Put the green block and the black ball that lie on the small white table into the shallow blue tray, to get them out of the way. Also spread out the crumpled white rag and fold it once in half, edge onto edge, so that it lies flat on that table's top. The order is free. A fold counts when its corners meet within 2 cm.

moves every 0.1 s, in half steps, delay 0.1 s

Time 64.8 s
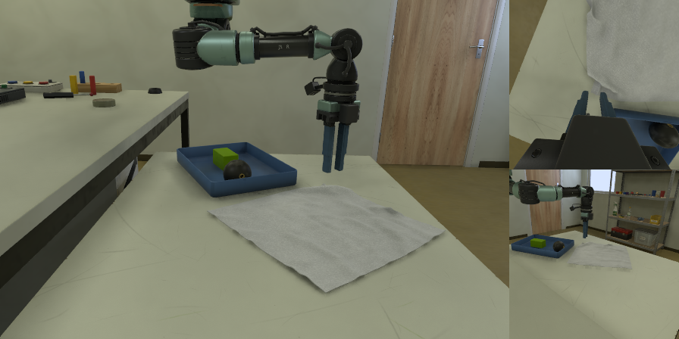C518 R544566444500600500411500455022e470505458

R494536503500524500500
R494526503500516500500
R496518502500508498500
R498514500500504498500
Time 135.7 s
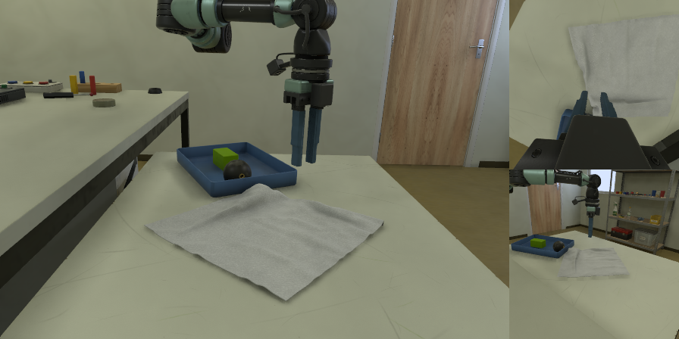C518 R527551417500600500419500441025e465486458

hold
hold
hold
hold
R521510487498496498500
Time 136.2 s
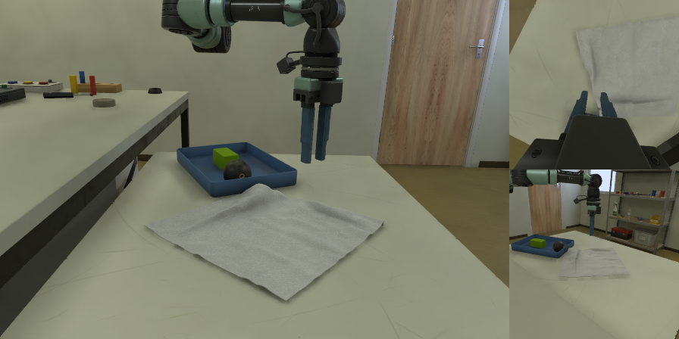C518 R529550418500600500419500441025e465486458

R543522472495490495500
R559532460491486493500
R570536453489484491500e568524499
R576538450489482489500e573526505
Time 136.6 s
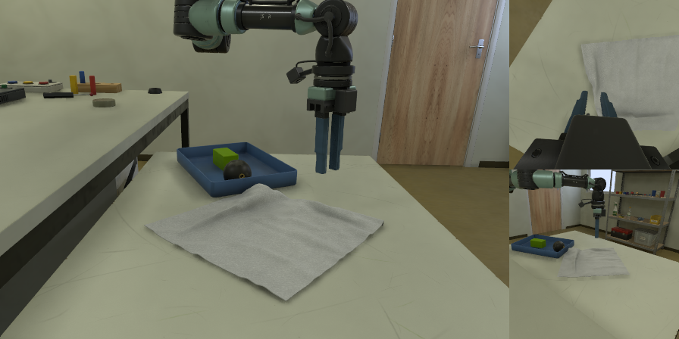C518 R539556411504600496424500435025e477491457

R574536452489484489500e578528508
R560530462491488491500
R543520472491490493500
R522510485
